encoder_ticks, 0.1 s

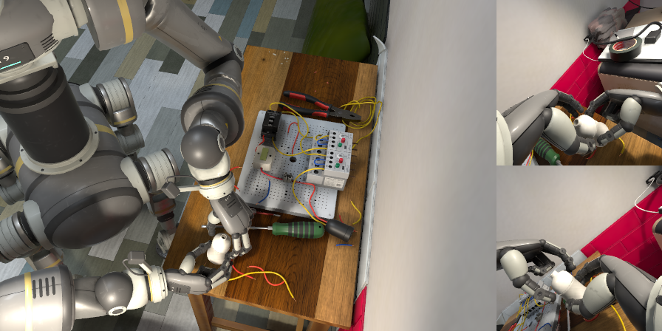R joints 81 19 -98 84 -137 -11 -86, 544 187 668, -42 89 -16, 90 41 -13, 29, tips 13 18 104, 19 59 106, 5 60 105, -9 35 47, -18 35 43. L joints 27 38 -16 135 14 -82 57, 544 201 698, -3 -21 -98, -95 -29 10, 46, tips 13 -10 105, 20 -68 105, 6 -68 105, -8 -34 55, -18 -33 50. Torso joints 104. Camera 880 55 1445, -50 30 -81, 52 86 0
2969,2263,939,2999,485,1920,1067,29,13,18,104,19,59,106,5,60,105,-9,35,47,-18,35,43,2353,2478,1869,3582,2209,1113,2700,46,13,-10,105,20,-68,105,6,-68,105,-8,-34,55,-18,-33,50,104

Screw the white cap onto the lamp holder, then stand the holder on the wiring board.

2899,2274,1023,3026,479,1975,1006,14,16,49,93,18,42,101,5,44,99,-9,35,47,-18,35,43,2398,2372,1847,3572,2083,922,2824,46,13,-9,105,20,-67,105,6,-68,105,-8,-34,55,-18,-33,49,105
